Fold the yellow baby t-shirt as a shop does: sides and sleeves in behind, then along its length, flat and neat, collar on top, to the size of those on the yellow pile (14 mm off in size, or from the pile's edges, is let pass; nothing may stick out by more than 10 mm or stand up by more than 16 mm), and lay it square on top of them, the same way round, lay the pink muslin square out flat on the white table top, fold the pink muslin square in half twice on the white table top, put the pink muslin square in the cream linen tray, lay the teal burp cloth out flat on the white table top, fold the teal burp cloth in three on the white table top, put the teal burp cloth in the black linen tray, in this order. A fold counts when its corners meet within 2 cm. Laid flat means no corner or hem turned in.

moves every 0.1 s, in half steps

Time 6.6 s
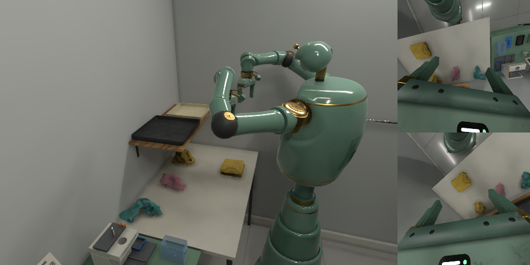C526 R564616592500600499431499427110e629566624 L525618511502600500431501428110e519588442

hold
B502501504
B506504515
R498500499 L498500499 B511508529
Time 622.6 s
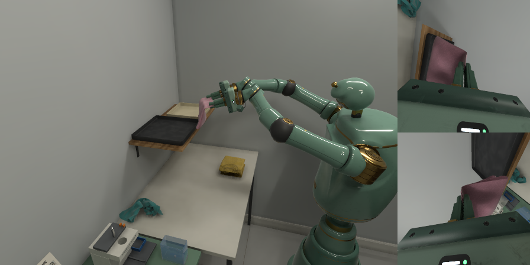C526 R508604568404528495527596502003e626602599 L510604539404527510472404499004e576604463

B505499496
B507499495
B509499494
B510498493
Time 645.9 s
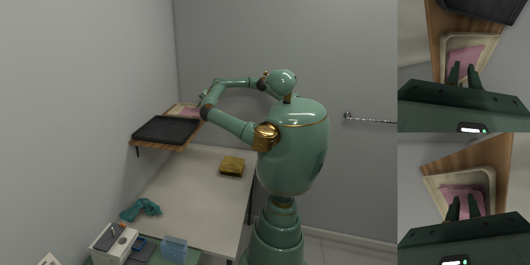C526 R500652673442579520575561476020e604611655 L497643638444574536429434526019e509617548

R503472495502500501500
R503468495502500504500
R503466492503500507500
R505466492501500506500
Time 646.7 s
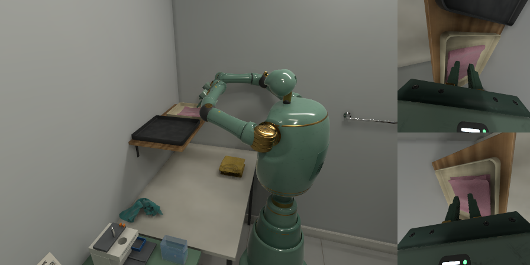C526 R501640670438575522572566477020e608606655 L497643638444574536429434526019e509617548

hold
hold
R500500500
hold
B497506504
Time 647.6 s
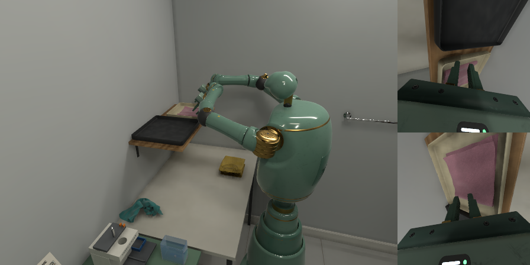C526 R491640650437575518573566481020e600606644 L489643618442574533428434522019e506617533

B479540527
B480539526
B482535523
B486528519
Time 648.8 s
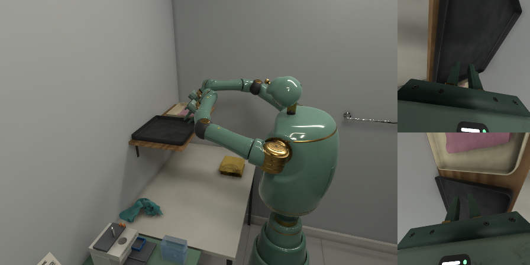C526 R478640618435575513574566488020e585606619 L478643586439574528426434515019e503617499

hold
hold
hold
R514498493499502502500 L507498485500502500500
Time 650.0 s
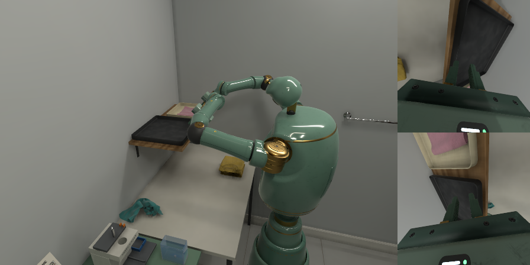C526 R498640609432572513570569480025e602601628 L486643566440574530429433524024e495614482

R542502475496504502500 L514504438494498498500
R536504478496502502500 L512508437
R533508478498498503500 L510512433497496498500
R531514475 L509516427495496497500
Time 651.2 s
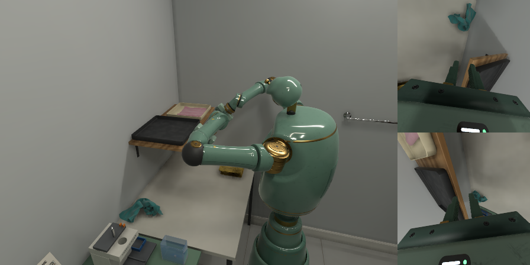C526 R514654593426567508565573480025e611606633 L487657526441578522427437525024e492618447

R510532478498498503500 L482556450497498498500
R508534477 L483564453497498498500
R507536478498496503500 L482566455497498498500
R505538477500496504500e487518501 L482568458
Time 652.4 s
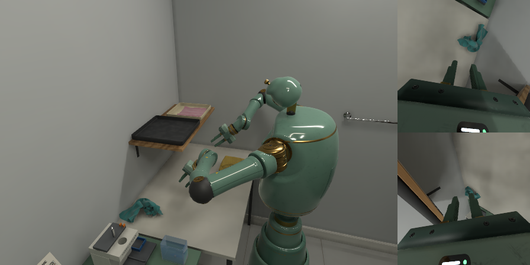C526 R516679580421561502560578481025e602625634 L474696507442579518425439525030e498642425

R501538479498496503500 L472556492500500500510
R499536483500496504500 L472554496
R499534483500496504505 L472552499
R498532482498496503500 L472550499
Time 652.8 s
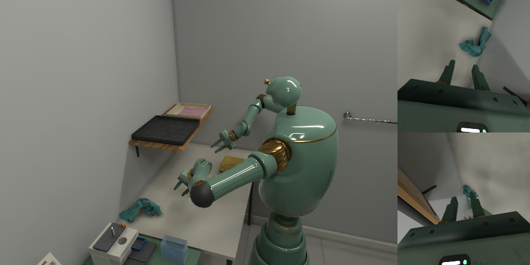C526 R516688575419559498558579482030e600633633 L467710506442579518425439525040e499647425

R498532482498496503500 L473548501
R498532482498496503500 L473546504
R498532482498496503505e491526492 L475546505
R498530482498496503500 L472544506
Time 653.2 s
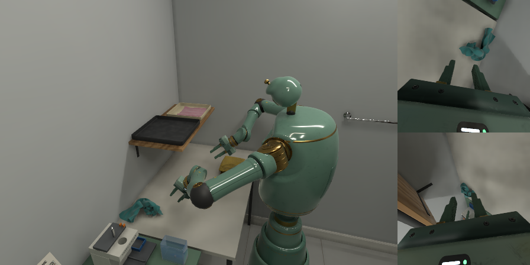C526 R515695572418557496557580482035e598640632 L462719507442580518425439525040e498651428

R498528482498496503505 L472544506
R498526484498498503500 L473542509
R499520487498498503500 L474536507
R499516490 L480528506
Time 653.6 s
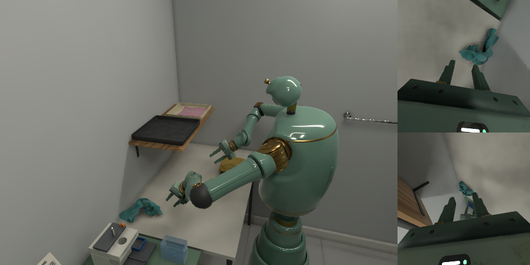C526 R514700569417555493555581482040e597646630 L456728509442579518425439525040e498654433

R499512490501498503500 L485520505
R499506494 L492510502
R501502498
hold
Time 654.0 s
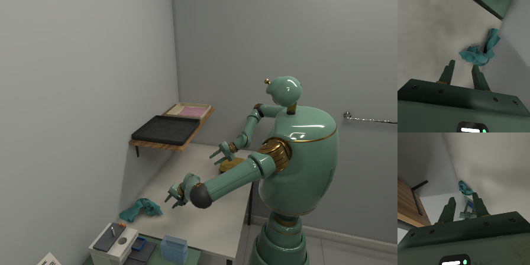C526 R514702568416554493555582483040e596648629 L454731509442579518425439525040e498656434

hold
L498500499506496499500
L496502495512490496500
L495504492515486495500
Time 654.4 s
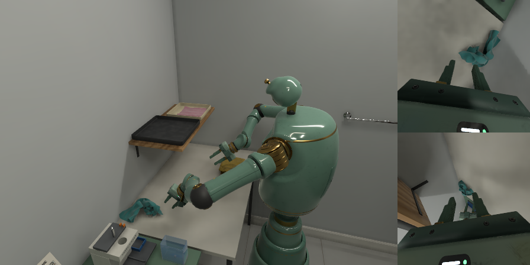C526 R514702568416554493555582483040e596648629 L453731509442579519423439518040e498656434

L495504492518486495496
L495504492520484494500
L494504491522482492500
L494506491522482492500
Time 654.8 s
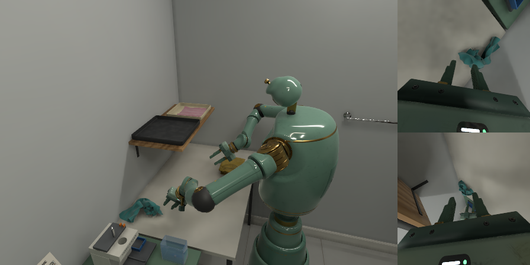C526 R514702568416554493555582483040e596648629 L452733507444579524418442500036e500657431

L494506491523480494500
L493506493524480492500
L493506496524480492503
L494506498524480492500e504502493
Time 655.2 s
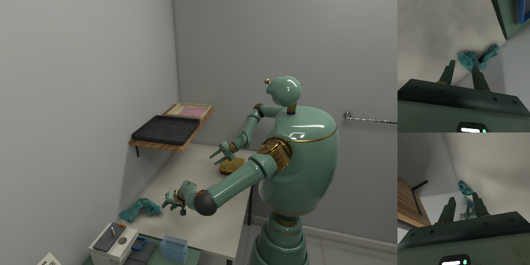C526 R514702568416554493555582483040e596648629 L450734506444578530417449477039e501659428

L494506498522482492496
L493508500523482491500
L493510503524482489495
L492508505526480486500
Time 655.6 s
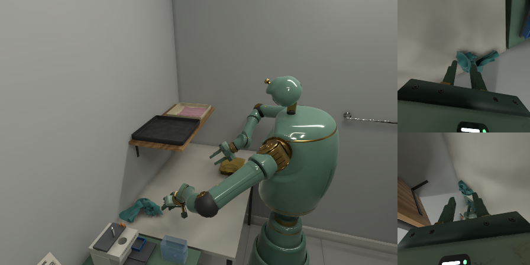C526 R514702568416554493555582483040e596648629 L448736506446576535418461458030e502660427

L491510506527480484500
L488512507529480485500
L488512507529480485500
L488512507526480486500
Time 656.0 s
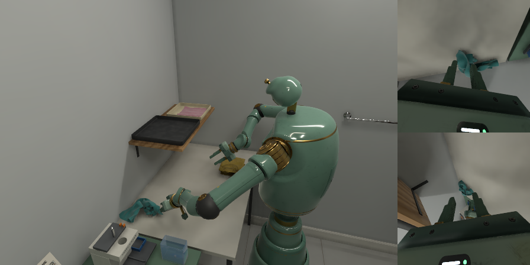C526 R514702568416554493555582483040e596648629 L446738508448575542422479442030e504663427

L488512507523480486500
L488512507522484488500
L487514506518486490500
L487512506513490494500
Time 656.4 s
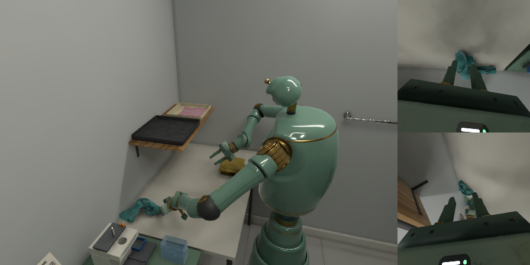C526 R514702568416554493555582483040e596648629 L443741509449572547429496430030e504666429

L488512504508494495500
L490512505504498498500
L490510508
L490510508
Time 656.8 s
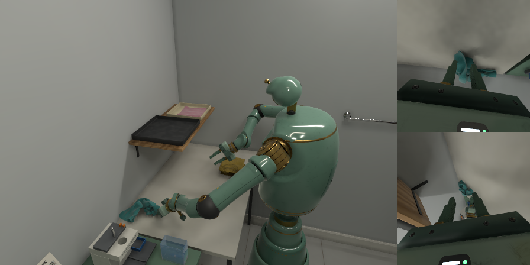C526 R514702568416554493555582483040e596648629 L440744510450572549431500428030e504668432

L493510507
L495510508
L494508506
hold
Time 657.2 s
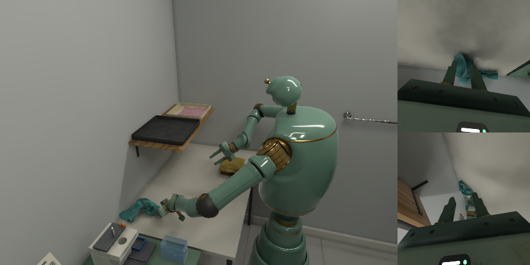C526 R514702568416554493555582483040e596648629 L439746512450572549431500428030e504669436

hold
hold
L500502500
L498506503
L497510505
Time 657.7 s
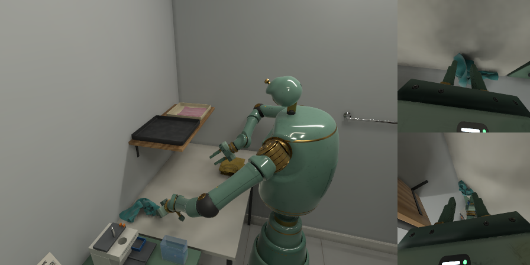C526 R514702568416554493555582483040e596648629 L438747512450572549431500428030e503670437

L495510504
L495510504500498500500
L495510504
L495512504
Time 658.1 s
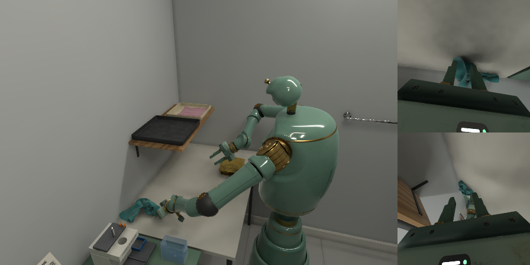C526 R514702568416554493555582483040e596648629 L437749513449572548431500428030e503671439

L495510504
L497506505
L498506503
hold
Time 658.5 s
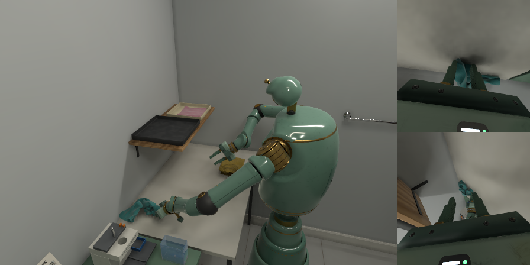C526 R514702568416554493555582483040e596648629 L436751514449572548431500427030e503672442

hold
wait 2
L500500500
L500502500
hold
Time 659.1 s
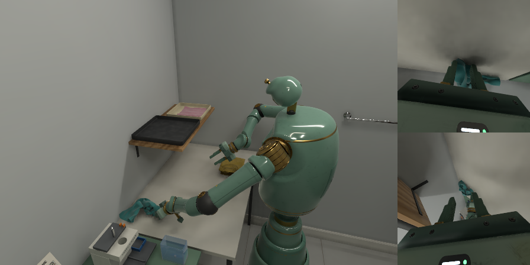C526 R514702568416554493555582483040e596648629 L436752514449572548431500427030e503672442

L503502499
hold
L500502500
L500498500
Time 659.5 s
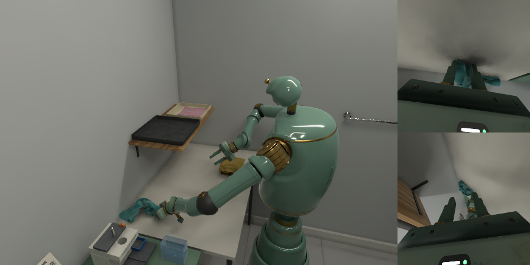C526 R514702568416554493555582483040e596648629 L436752514449571548431500427030e503672443

hold
hold
hold
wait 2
L502500501500500500496
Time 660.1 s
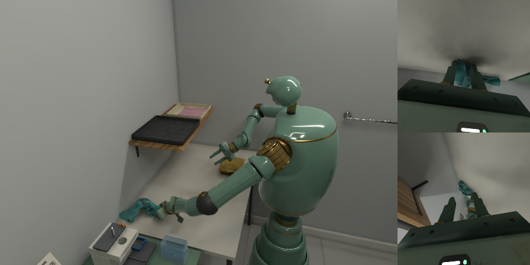C526 R514702568416554493555582483040e596648629 L436752514449572548431500427030e503672442

hold
L503500502500502500496
L505498503
L505498503500500500497
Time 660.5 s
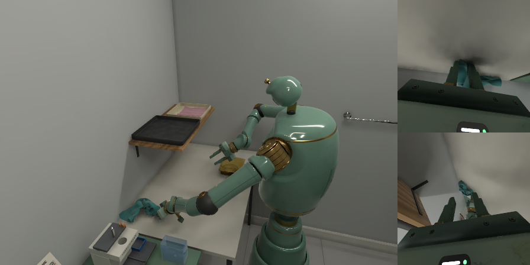C526 R514702568416554493555582483040e596648629 L437752515450572548431500428019e503672442

L503500502500500500495
L502500504500500500495
L504500505500500500495
L505500503500500500496
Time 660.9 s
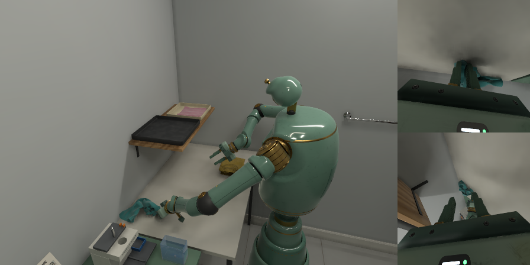C526 R514702568416554493555582483040e596648629 L438752516450572548431500428010e504673443

L503498502500500500496
L502498501
L502498504500500500497
hold
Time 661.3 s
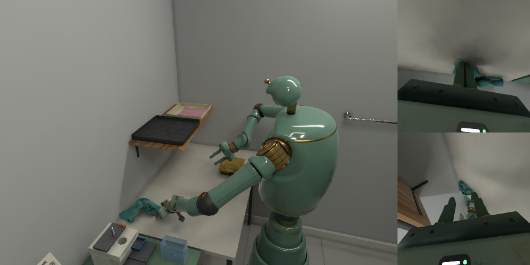C526 R514702568416554493555582483040e596648629 L438752516450572548431500428002e504673443

L503498502500500500505
L502498501500500500497
hold
L502498501
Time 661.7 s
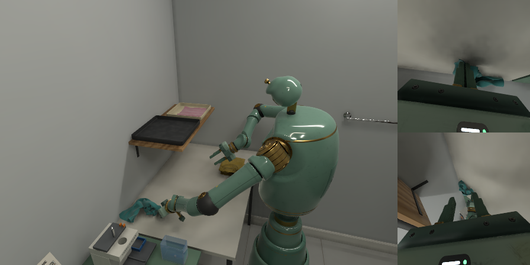C526 R514702568416554493555582483040e596648629 L438752517450572548431500428002e504673443

hold
hold
L501500498500500500504
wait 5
L506492499498500503500
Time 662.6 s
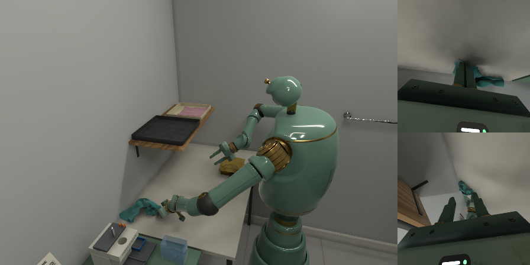C526 R514702568416554493555582483040e596648629 L438752517450572548431500428002e504673442

L509484497495502504500
L513478494494502506500
L515474495491502506500
L516472494490504508500
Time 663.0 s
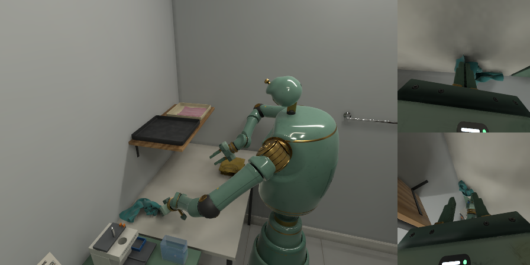C526 R514702568416554492555582483040e596648629 L441748516448572546430495429002e505673438

L516470494490504508500
L517468492490504508500
L520466494487504509500
L523466494485506509500
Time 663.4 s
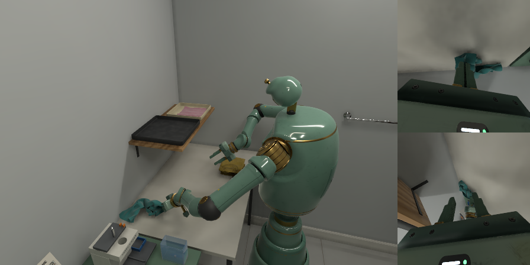C526 R514702568416554493555582483040e596648629 L444742514445572542429486432002e505670433

L524464492483508508500
L527462491482510510500
L532460492479512510500
L534458491476514511500
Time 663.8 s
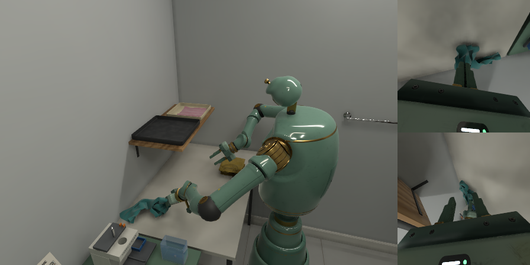C526 R514702568416554493555582483040e596648629 L450734513442573536426472439002e505667429

L534456491476514511500
L535454494476514511500
L534452491475512513500e492476495
L533450493475512513500
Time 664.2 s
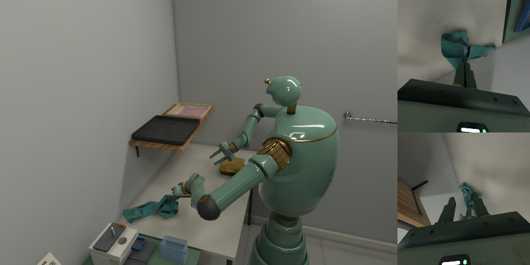C526 R514702568416554493555582483040e596648629 L458723511439574528423454455002e504662426

L532450495476512511500
L532450495478512508500
L533448497478512508500
L533446497480510506500
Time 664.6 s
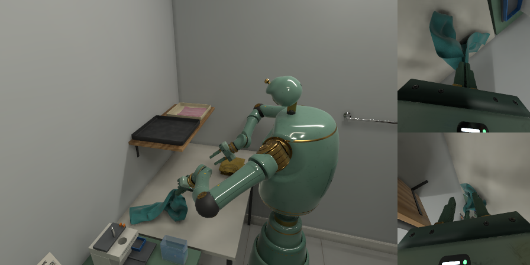C526 R514702568416554493555582483040e596648629 L464714510436574523424444468002e503658425

L532444499480510506500
L532442499480510506500
L531442501480510506500
L531440501481510507500
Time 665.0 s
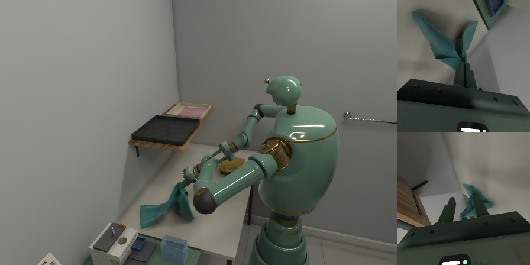C526 R514702568416554493555582483040e596648629 L472701509434573516425436485002e501655427

L531440503481510507500
L530440505481510507500
L527438506481510507500e479474532
L524438506482508505500
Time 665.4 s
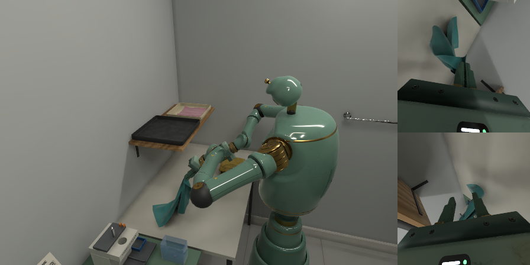C526 R514702568416554493555582483040e596648629 L478688510431572512428431500002e497651432

L522438507483508504500
L521436509482506505500
L519434507484504506500
L518432512484502506500e477416550
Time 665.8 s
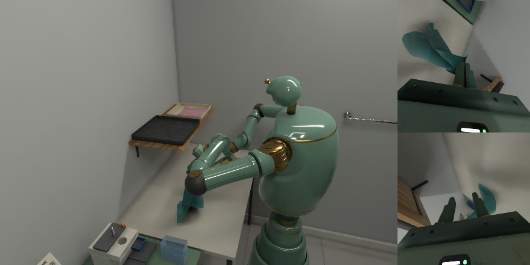C526 R514702568416554493555582483040e596648629 L483674511429570507431428512002e493643440

L518432512484502506500e484388551
L518430512483502508500e493372548
Re500500500 L518430512484502506500e505376544
L516430513485500505500e516382539
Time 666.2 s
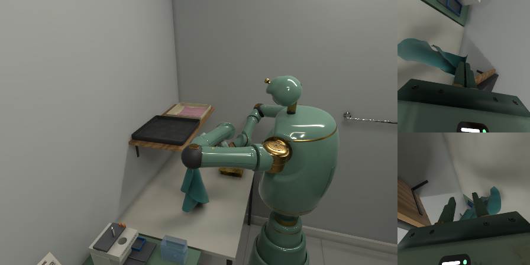C526 R514702568416554493555582483040e596647629 L486662513425566502435427521002e491618449

L516432513487500506500
L516430513487502506500
L516432513488502507500e533416523
L514434511490502505500
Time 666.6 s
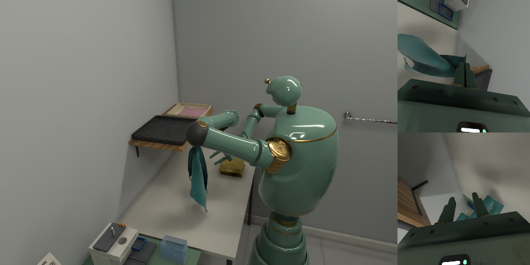C526 R514702568416554493555582483040e596648629 L490646516422562495439426529002e497599456

L513438513492502505500
L511438512495500504500e534442510
L511438512497500505500
L512434515498500506500
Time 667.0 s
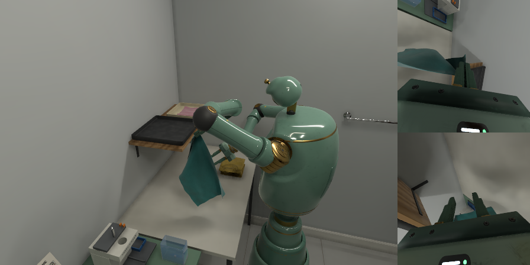C526 R514702568416554493555582483040e596648629 L492634519420560493441426532002e504586458

L512434515500500507500
L510436514500500507500e538454503
L510440514498502506500
L511446512498502506500
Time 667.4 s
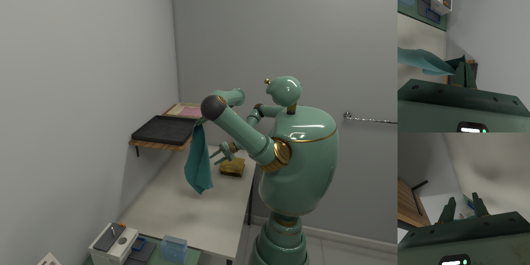C526 R514702568416554493555582483040e596648629 L494619522417556493445423533002e511577459

L510452511500500504500
L506460509
L505470508501500503500
L502484504
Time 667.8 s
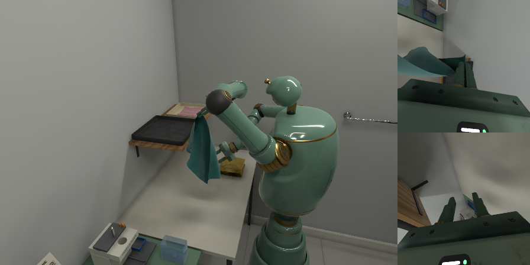C526 R514702568416554493555582483040e596648629 L496611524416554493447422533002e516573460

hold
hold
hold
hold
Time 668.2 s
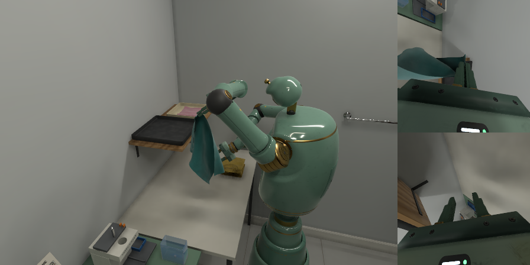C526 R514702568416554493555582483040e596648629 L496610524416554493447422533002e516573460

hold
hold
hold
hold
